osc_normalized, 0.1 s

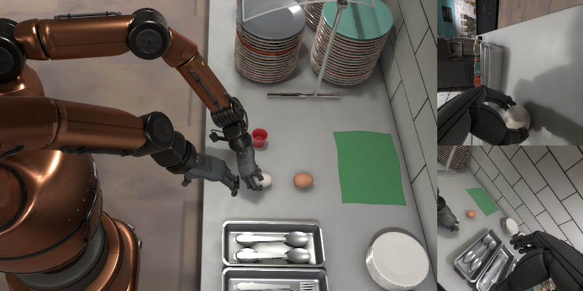R 497 -104 322, 0 0 -100, 100 0 0, 81, tips 13 -10 103, 18 89 104, 3 90 105, -11 90 102. L 629 79 25, 55 -1 -83, 2 100 0, 36, tips 13 -15 104, 20 -63 105, 5 -64 105, -8 -34 53. Camera 505 -570 1151, 1 56 -83, 100 1 2

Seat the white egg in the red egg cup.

[0.000, 0.000, 0.000, 0.000, 0.000, 0.000, -1.00, 0.000, 0.000, 0.000, 0.000, 0.000, 0.000, 0.000, 0.000, 0.000, 0.000, 0.000, 0.000, 0.000, 0.000, 0.000, 0.000, 0.000, 0.000, 0.50, 0.000, 0.000, 0.000, 0.000, 0.000, 0.000, 0.000, 0.000, 0.000, 0.000, 0.000, 0.000]
